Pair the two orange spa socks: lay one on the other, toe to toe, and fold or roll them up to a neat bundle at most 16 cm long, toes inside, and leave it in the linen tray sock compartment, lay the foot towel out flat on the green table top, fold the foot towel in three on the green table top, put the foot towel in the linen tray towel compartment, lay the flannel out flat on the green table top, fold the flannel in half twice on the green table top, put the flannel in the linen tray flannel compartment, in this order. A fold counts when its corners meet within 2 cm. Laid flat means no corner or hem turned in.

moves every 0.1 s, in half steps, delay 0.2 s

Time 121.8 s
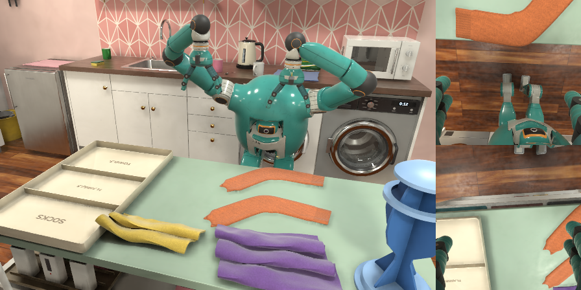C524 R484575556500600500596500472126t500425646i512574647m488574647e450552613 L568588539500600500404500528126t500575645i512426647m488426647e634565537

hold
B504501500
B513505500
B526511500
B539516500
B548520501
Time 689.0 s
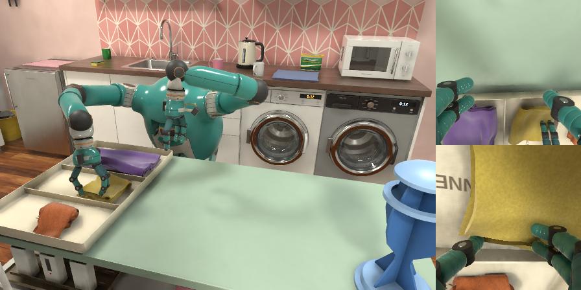C524 R396642474510596475599489495055t500463645i512534646m488535647e358584556 L463606494491599491471488405080t500549645i512452647m488452647e534570527

Ri500506501
R501504498501498503500
R502502496501494507500t500499500
R504500495500492513500
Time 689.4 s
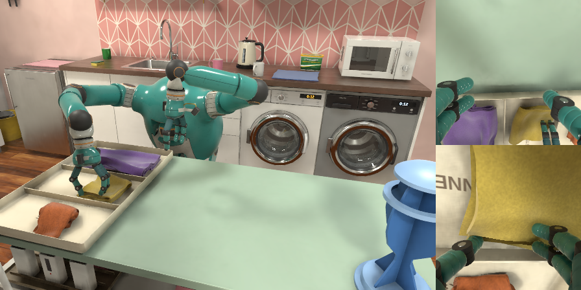C524 R396642474510596475599488494056t500462646i512535647m488535647e358584556 L463606494491599490471488405080t500549645i512452647m488452647e534570527

R504498495499492520500i500505500
R506496496499494524500i500505500
R508494497500496527500t500501500
R507496499501498521500t500502500
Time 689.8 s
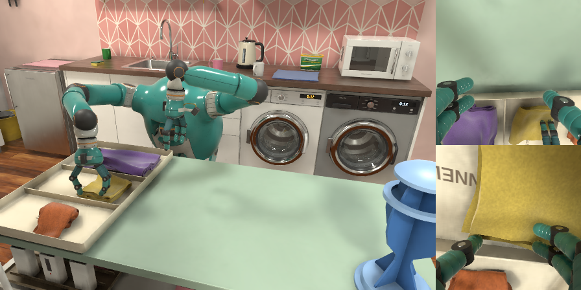C524 R396641473501597476600499500058t500461646i512536647m488535647e362583555 L463606494491599491471488405080t500549645i512452647m488452647e534570527

R504498500499500511500
hold
R501502498
hold
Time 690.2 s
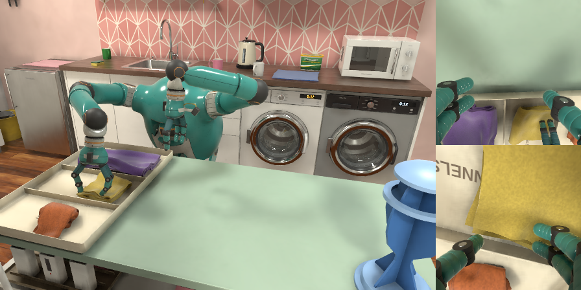C524 R397640473489596475599511501056t500463646i512536646m488535647e368580553 L463606494491599491471488405080t500549645i512452647m488452647e534570527

Ri500503501
R500500500
R500496500
R500490500
R503482499
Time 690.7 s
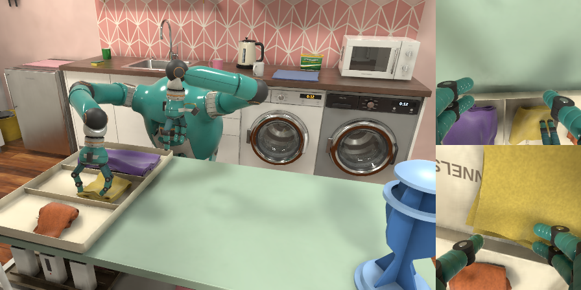C524 R397640473489596475599511501056t500463646i512537647m488535647e368580553 L463606494491599491471488405080t500549645i512452647m488452647e534570527

R502472501502496501500i500502500
R501466503504488502500i500499500
R498466508505480503500t500498500i500499500m500502500
R494468513507472504500
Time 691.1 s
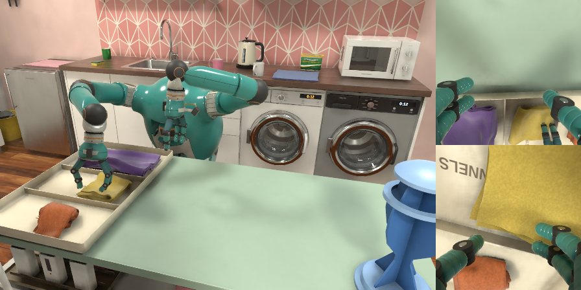C524 R397635473490597476599512504057t500463646i512539647m488535647e368579554 L463606494491599491471488405080t500549645i512452647m488452647e534570527

R493468514507468504500t500497500i500501500m500504500
R495470515508466502500m500503500
R495472520510466503500t500496500i500503500m500504500
R492474521509468504500t500497500
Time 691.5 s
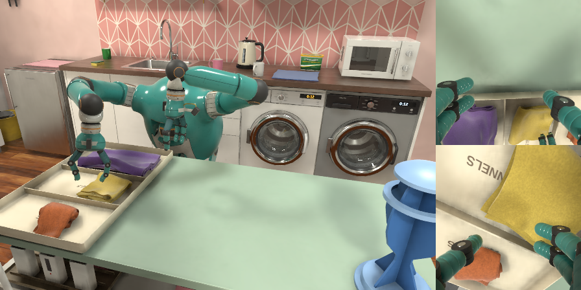C524 R396628476492597479596513525060t500461646i512538647m488538647e367576555 L463606494491599491471488405080t500549645i512452647m488452647e534570527

R494476522509468504500t500496500i500504500m500504500
R493476523510466503500
R490478524508468502500t500497500i500504500m500504500e488484512
R491482522507474504500
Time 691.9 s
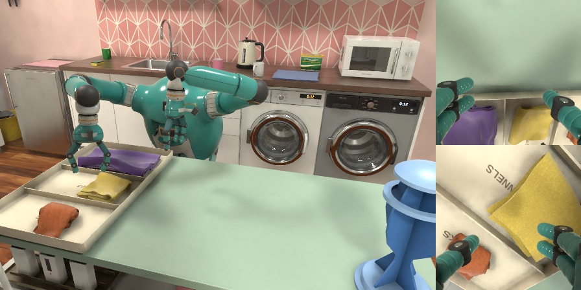C524 R395623481494599484586513549068t500457646i512542647m488542647e365574557 L463606494491599491471488405080t500549645i512452647m488452647e534570527

R493486519505478503500t500498500
R495490515504484502500t500498500
R496494509504490502500m500501500
hold
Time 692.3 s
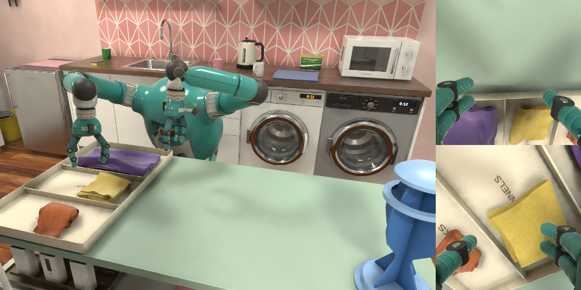C524 R393619486495599487575512565073t500454646i512545647m488545647e363571559 L463606494491599491471488405080t500549645i512452647m488452647e534571527

hold
hold
hold
R496496507500498500500t500499500i500502500m500502500 L503498504t500501500i500498500m500499500
R492490516500494500500t500496500i500505500m500504500 L505498507t500504500i500496500m500496500
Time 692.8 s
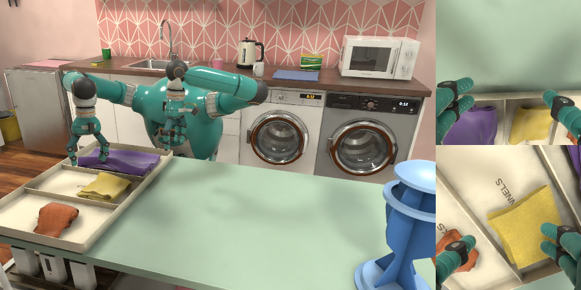C524 R393618486495599488573512567075t500453646i512545647m488545647e362570559 L463606494491599491471488405080t500549645i512452647m488452647e534571527

R487480527500490500500m500504500 L507496512
R482476536500488500500t500496500i500504500m500504500 L508496515t500504500i500497500m500496500
R478472545501484498500t500495500i500506500m500506500 L511494519t500505500i500495500m500495500
R476470553501482498500i500504500m500504500 L511494523t500503500i500497500m500497500
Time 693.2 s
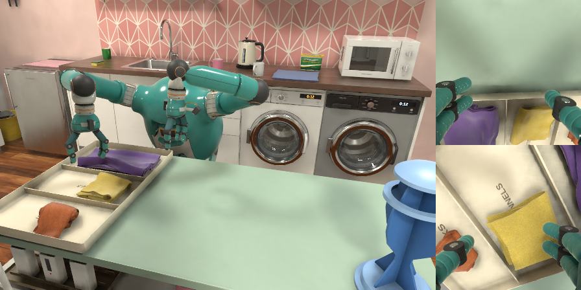C524 R391616490495599488570512570081t500451646i512548647m488548647e359569562 L464605496491599490471488405086t500552645i512449647m488449647e535571527

R475472557500480500500t500493500i500507500m500507500 L513494524t500506500i500493499m500494499
R476476557500480500500t500497500i500503499m500503500 L514494522t500503500i500497499m500497499e516492512
R476478557502480501500t500492500i500508500m500508500 L514494522t500507500i500492500m500492500
R476480557502482501500t500497500i500503500m500503500 L513494524t500502500i500498500m500498500
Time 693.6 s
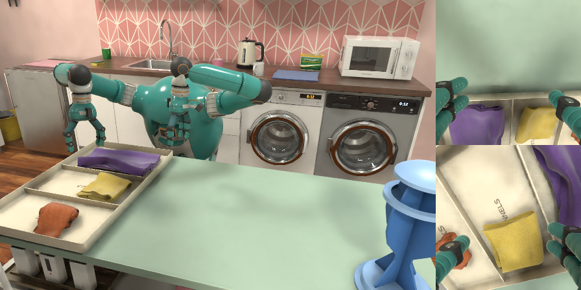C524 R386610500497599487560512579092t500445646i512554647m488554647e348566570 L467604500491599490471488405095t500557645i512445647m488445647e538570529

R478482558501482498500t500491500i500509500m500509500 L513494524t500508500i500492500m500492500
R479482561501480498500t500497499i500503499m500503499 L514494522t500502500i500498500m500498500
R480484564502480501500t500492500i500509500m500509500 L515494525t500508500i500492500m500491500
R483484563502480501500t500497500i500503500m500503500 L513494524t500502500i500498500m500498500
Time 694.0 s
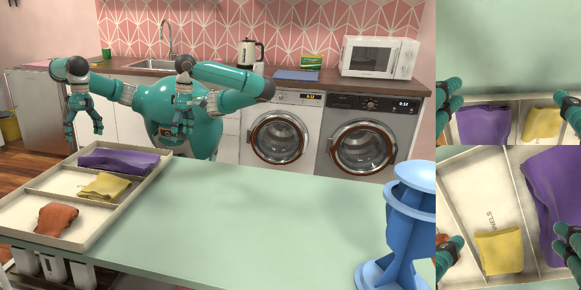C524 R381606513499599487548512587106t500438646i512561647m488561647e338564579 L470603505491599490471488405107t500563646i512438647m488439647e542569532

R486490556500484500500t500492500i500508500m500508500 L510494520t500507500i500493500m500493500
R488494548500486500500t500497500i500502500m500502500 L508494515t500502500i500498500m500498500
R490498535503488499500t500494500i500505500m500505500 L507496512t500506500i500494500m500494500
R495498524503492499500e490496520 L505496509
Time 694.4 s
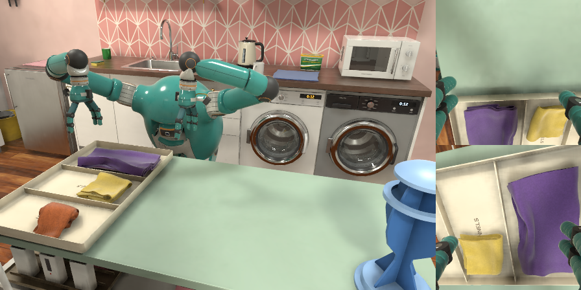C524 R377602526501599487536512593121t500431646i512569647m488569647e330565589 L472601510491599490471488405121t500569646i512432647m488432647e545569534

R498500513
hold
L500502500
hold
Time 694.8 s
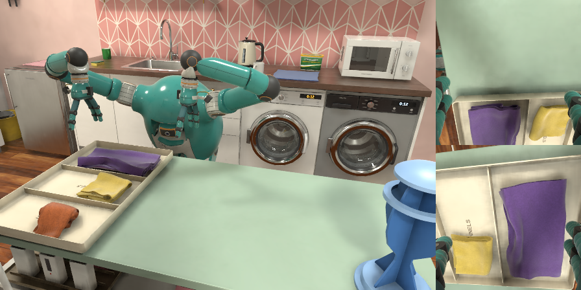C524 R376602532502599487530512595126t500425646i512574647m488574647e328564594 L473600512491599490471488405126t500575645i512425647m488425646e546569535

hold
hold
hold
hold
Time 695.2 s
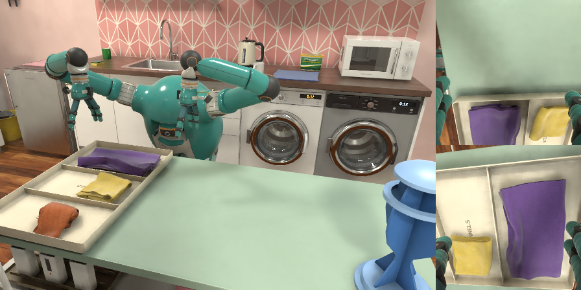C524 R376602532502599488530511595126t500425646i512574647m488574647e328564594 L473601512491599491471488405126t500575646i512425647m488425647e546569535

hold
hold
hold
hold
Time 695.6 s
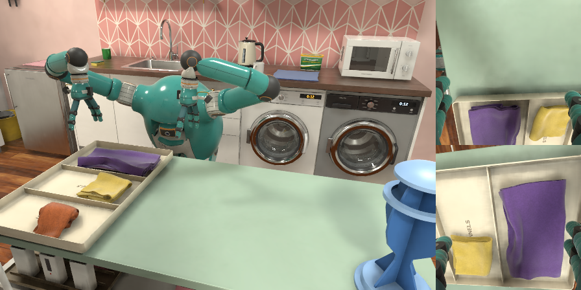C524 R376602532502599488530511595126t500425646i512574647m488574647e328564594 L473601512491599491471488405126t500575646i512425647m488425647e546569535

hold
hold
hold
hold
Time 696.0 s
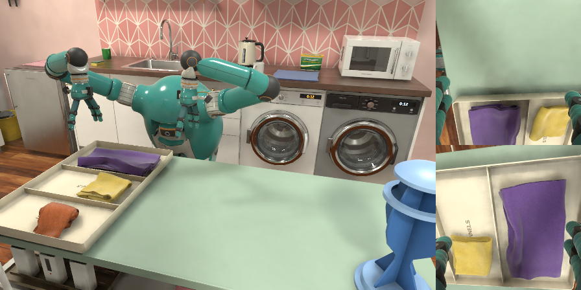C524 R376602532502599488530511595126t500425646i512574647m488574647e328564594 L473601512491599491471488405126t500575646i512425647m488425647e546569535

done
